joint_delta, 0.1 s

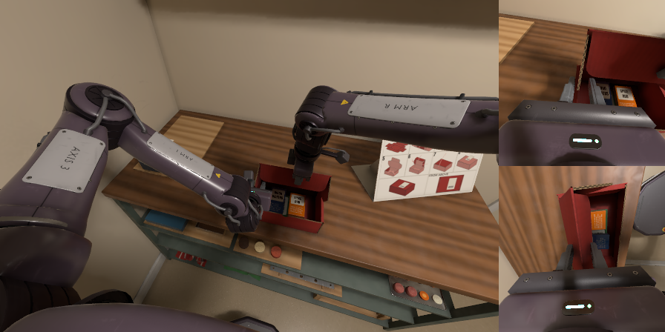R joints 109 7 -118 79 -65 12 73, 569 -17 1042, 18 0 -98, -98 -1 -18, 32. L joints 96 28 -131 116 -35 -71 -18, 537 109 990, 88 2 -48, 4 -100 2, 26. Torso joints 820. Base. Head 16 47. Camera 133 23 1531, 65 19 -73, 27 -96 0

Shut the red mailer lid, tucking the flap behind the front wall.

R498500499499501501499498 L484521527517470492498500 B500500500 E499500
